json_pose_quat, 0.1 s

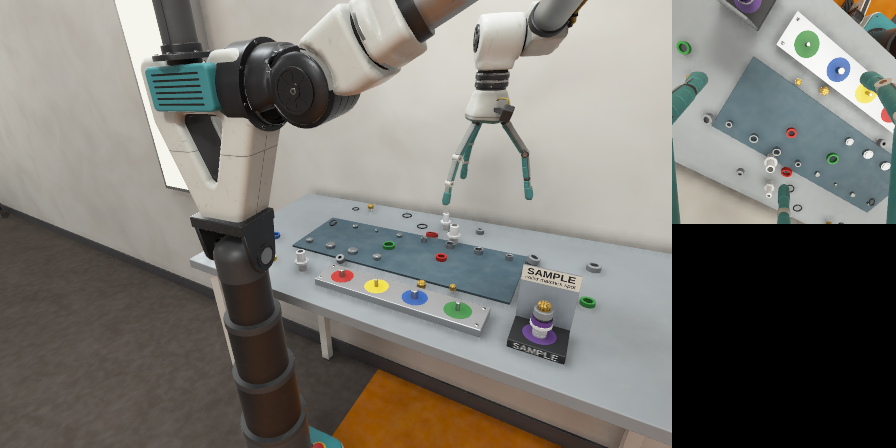R 338 -385 264, 0 3 -100, -2 100 3, 175, tips 0 -96 200, 83 48 200, -83 48 200. Base. Camera -466 -507 561, 78 47 -42, 48 -87 -8
{"arm": {"position": [0.338, -0.385, 0.264], "rotation": [0.002, 0.008, -1.000, -0.014], "gripper": 0.175, "thumb": [0.000, -0.096, 0.200], "index": [0.083, 0.048, 0.200], "middle": [-0.083, 0.048, 0.200]}, "base": [0.000, 0.000, 0.000]}

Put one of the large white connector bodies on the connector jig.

{"arm": {"position": [0.321, -0.378, 0.249], "rotation": [0.008, 0.030, -0.999, -0.039]}}
